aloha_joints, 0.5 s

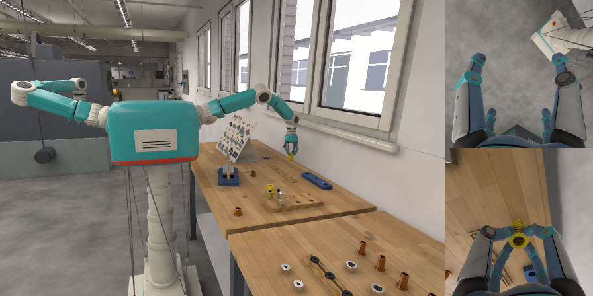R joints 54 121 -122 69 -32 50 -99, 50 -817 83, -1 -5 -100, -88 -48 3, 26, tips 0 -19 123, 18 0 122, 0 20 122, -21 0 123. L joints 67 109 -45 129 -62 95 -48, 289 401 278, 0 0 -100, 0 -100 0, 126, tips 0 73 123, 73 0 123, 0 -73 123, -73 0 123. Torso joints 498. Base. Camera -1337 8 529, 93 -25 -26, -26 -97 1
[1.175, 1.903, -0.790, 2.250, -1.088, 1.655, -0.837, 1.00, 0.000, 0.073, 0.123, 0.073, 0.000, 0.123, 0.000, -0.073, 0.123, -0.073, 0.000, 0.123, 0.947, 2.117, -2.137, 1.206, -0.551, 0.866, -1.733, 0.20, 0.000, -0.019, 0.123, 0.018, 0.000, 0.122, 0.000, 0.020, 0.122, -0.021, 0.000, 0.123, 0.498, 0.000, 0.000, 0.000]

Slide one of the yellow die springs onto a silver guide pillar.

[1.175, 1.903, -0.790, 2.250, -1.089, 1.655, -0.836, 1.00, 0.000, 0.073, 0.123, 0.073, 0.000, 0.123, 0.000, -0.073, 0.123, -0.073, 0.000, 0.123, 0.801, 2.357, -1.840, 1.532, -0.780, 0.887, -1.457, 0.08, 0.000, 0.002, 0.111, -0.010, 0.000, 0.104, 0.000, -0.010, 0.103, 0.009, 0.000, 0.104, 0.499, 0.000, 0.000, 0.000]
